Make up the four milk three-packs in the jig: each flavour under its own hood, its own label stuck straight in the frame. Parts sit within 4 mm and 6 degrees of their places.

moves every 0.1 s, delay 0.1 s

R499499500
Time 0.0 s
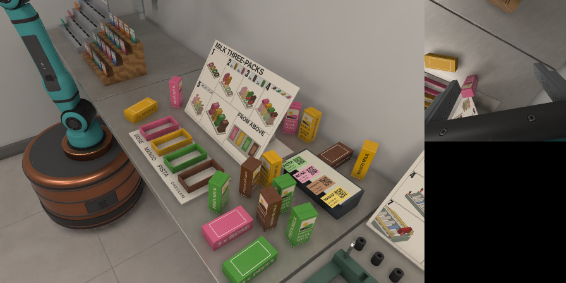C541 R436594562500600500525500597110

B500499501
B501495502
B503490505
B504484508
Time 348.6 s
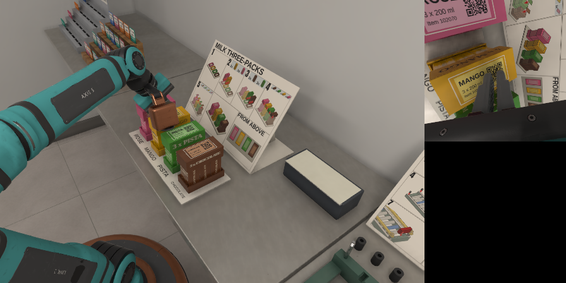C541 R467636453544585530570447548007

R500504500
hold
hold
R500503501
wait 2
R500497501
R499495500
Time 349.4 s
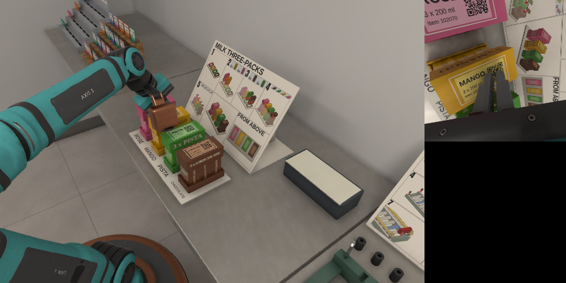C541 R467637453544585530570447548006

R495494497
R489495493
R485498490
R485500490
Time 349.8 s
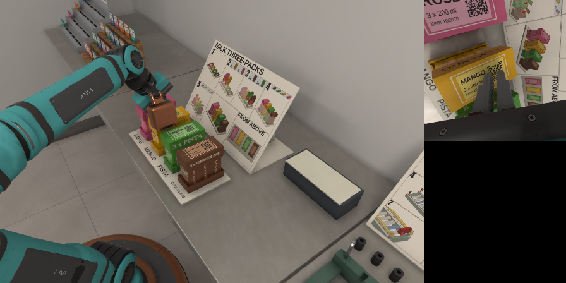C541 R466635453544585530570447548007

R489502493
R494502496
R497502499
hold
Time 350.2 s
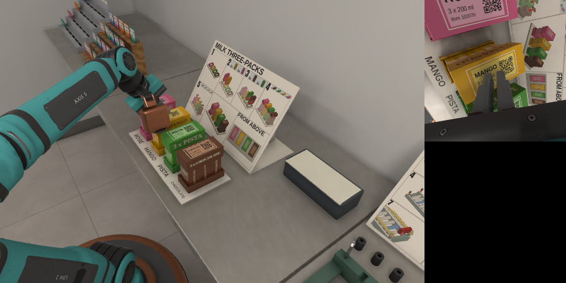C541 R462636450544585530570447548007

R499500500
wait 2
R499500500
R499502500
R499503500
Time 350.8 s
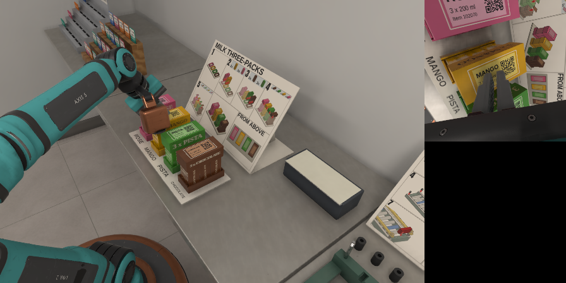C541 R462636450544585530570447548007

R500504500
R500504500
hold
hold
R500503501
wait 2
R500493500
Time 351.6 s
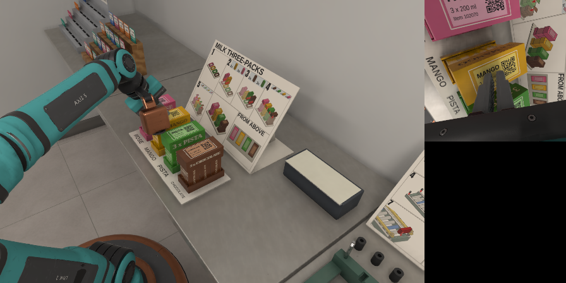C541 R462637450544585530570447548006

R500485500
R496474498
R492469495
R492475495
